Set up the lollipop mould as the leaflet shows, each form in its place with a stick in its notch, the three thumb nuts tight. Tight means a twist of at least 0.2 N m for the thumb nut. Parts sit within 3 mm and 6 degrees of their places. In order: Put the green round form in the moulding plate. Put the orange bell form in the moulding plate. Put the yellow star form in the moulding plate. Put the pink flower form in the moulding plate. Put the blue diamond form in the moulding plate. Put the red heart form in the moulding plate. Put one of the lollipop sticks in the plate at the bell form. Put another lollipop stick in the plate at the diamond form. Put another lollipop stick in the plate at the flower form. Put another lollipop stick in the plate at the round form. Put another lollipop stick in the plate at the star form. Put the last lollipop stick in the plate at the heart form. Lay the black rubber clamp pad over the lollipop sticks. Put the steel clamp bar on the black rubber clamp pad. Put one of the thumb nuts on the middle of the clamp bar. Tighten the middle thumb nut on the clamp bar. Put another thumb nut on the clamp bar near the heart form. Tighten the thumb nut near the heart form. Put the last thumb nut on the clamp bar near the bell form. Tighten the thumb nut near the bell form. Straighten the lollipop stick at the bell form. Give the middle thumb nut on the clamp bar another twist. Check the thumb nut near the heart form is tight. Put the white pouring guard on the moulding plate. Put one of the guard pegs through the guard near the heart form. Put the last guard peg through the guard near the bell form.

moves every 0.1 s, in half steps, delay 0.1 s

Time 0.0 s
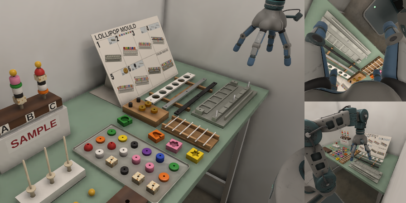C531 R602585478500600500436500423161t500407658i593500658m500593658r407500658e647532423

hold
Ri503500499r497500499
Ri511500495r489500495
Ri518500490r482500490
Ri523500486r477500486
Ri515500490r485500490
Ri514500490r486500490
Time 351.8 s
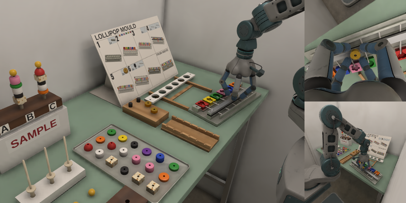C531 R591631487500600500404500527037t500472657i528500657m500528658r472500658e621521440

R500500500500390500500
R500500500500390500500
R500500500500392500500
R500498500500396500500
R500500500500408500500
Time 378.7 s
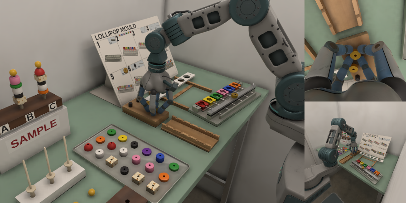C531 R509636459500600500402500517023t500480657i521500657m500521657r480500657e566535434

hold
hold
R500494500
R500484500
R500470500
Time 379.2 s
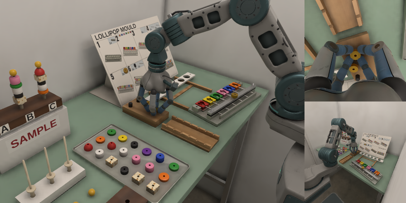C531 R509634459500600500402500517022t500480657i521500657m500521657r480500657e567534434

R500462500
R503458500500496500500
R508460500500490500500
R517472501500480500500
R527486500500472500500
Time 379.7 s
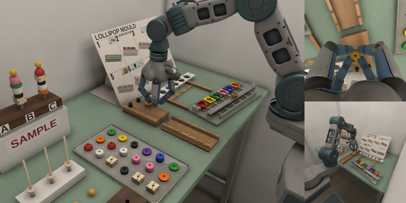C531 R510625459500600500401500512022t500480657i521500657m500521657r480500657e570532433

R530492500500466500500e531490507
R533494500499462499500
R535496500499462499500
R534498499500462500500
R533496500500462500500
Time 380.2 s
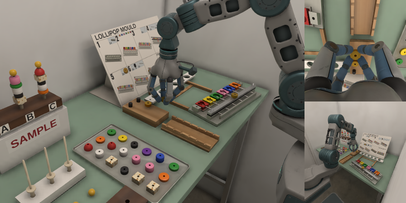C531 R519623459500600500403500476022t500480657i521500657m500521657r480500657e580528434

R534494502500462500500
R533496500499462499500
R534496499499462499500
R534496499500462500500
R535494500500462500500
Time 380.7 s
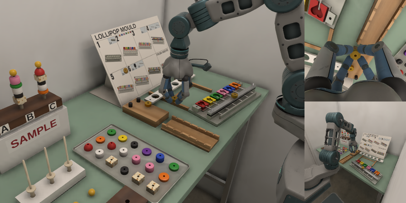C531 R527622459500600500416500446022t500480657i521500657m500521657r480500657e586526434

R535494500500462500500
R533498500499462499500
R533498500499462499500
R534498499500462500500
R537500499500462500500
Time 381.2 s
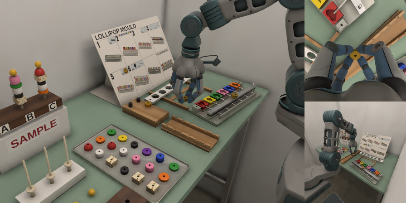C531 R536622459500600500440500420022t500480657i521500657m500521657r480500657e594523434

R537500499500462500500
R533500500500462500500
R533500500500464500500
R533500500500462500500
R534500502500462500500
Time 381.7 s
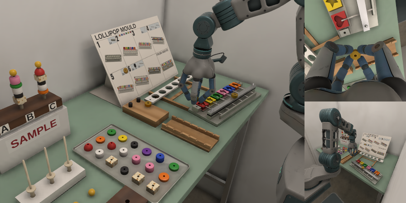C531 R547622459500600500476500403022t500480657i521500657m500521657r480500657e604521433

R535500500499462499500
R535502500499464499500
R533502500500466500500
R530500500500466500500
R527500500500468500500
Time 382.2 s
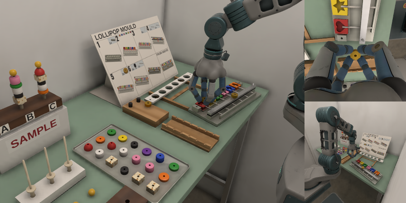C531 R556622459500600500509500400022t500480657i521500657m500521657r480500657e612520433

R527500500500472500500
R524500500500476500500
R520502498500478500500
R514506501500482500500
R510512499500488500500
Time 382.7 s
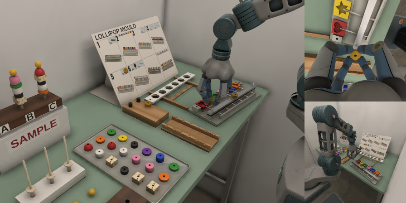C531 R561623459500600500531500405022t500480657i521500657m500521657r480500657e617520432

R506518500500492500500
R503522500
R500518500500498500500
R500512500
hold
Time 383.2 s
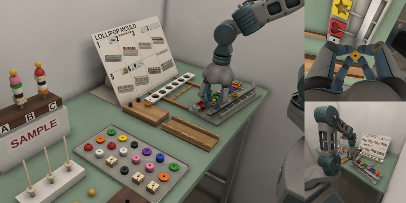C531 R562627459500600500536500407022t500480657i521500657m500521657r480500657e615520433

hold
R500500500
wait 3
R500504500
R499508501
R499508501
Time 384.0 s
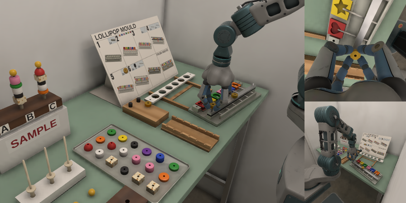C531 R562629459500600500535500406022t500480657i521500657m500521657r480500657e614520434

R500508500
R500508500
R500506500
hold
hold
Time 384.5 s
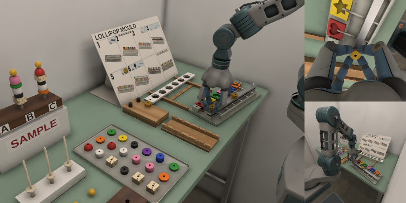C531 R562630459500600500535500406022t500480657i521500657m500521657r480500657e613521434

R499502499
R499504499
R500504500
R499504499
hold
hold
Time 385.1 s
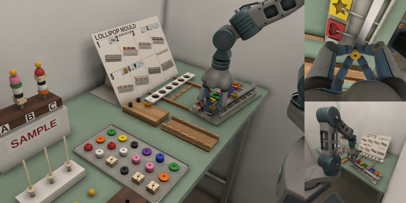C531 R562631459500600500535500406022t500480657i521500657m500521657r480500657e613521435

R499502499500518500500
R499502499500538500500
R499502499500556500500
R499502499500566500500
R499502499500574500500
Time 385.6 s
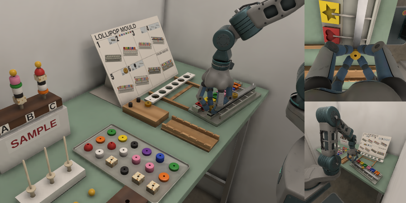C531 R562631459500600500499500400022t500480657i521500657m500521657r480500657e612520434

R499502499500578500500
R497502500500582500500
R497502500500582500500
R497502500500582500500
R497502500500582500500
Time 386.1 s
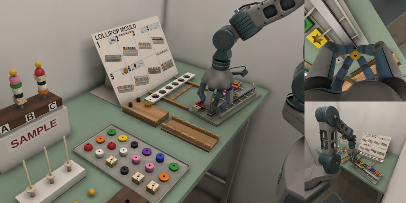C531 R562631459500600500437500422022t500480657i521500657m500521657r480500657e611520433

R497502500500582500500
R499502499500580500500
R499502499500580500500e499500499
R499502499500582500500
R499502499499582501500
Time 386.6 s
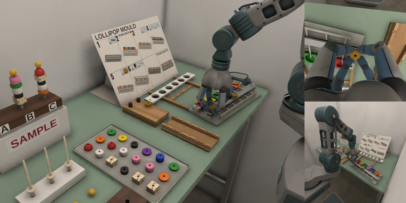C531 R562631459500600500400500493022t500480657i521500657m500521657r480500657e610520431

R499502499500582500500
R499500499500582500500
R499500499500582500500
R499500499500580500500
R499502499500580500500
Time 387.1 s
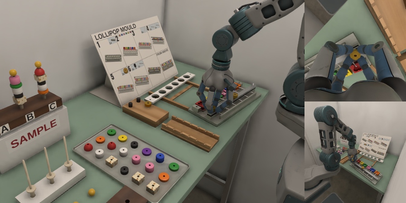C531 R562631459500600500423500563022t500480657i520500657m500521657r480500657e608519429

R499502499500580500500
R499500499500580500500
R499500499500580500500
R499500499500580500500
R500500500500580500500
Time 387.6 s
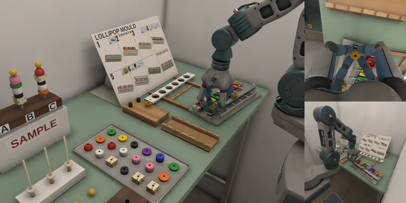C531 R562631459500600500486500599022t500480657i520500657m500521657r480500657e606519426

R500500500500580500500
R500500500500580500500
R500500500500580500500
R500500500501580501500
R500500500501582501500
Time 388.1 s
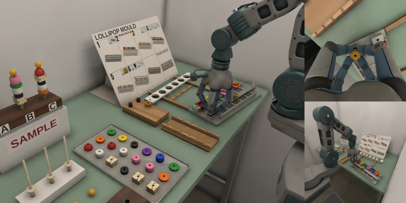C531 R562631459500600500557500582022t500480657i520500657m500521657r480500657e603519422

R500500500500582500500
R500500500500580500500
R500500500500578500500e492500494
R500500500500576500500t500507496i485500492m501486493
R500500500500568500500
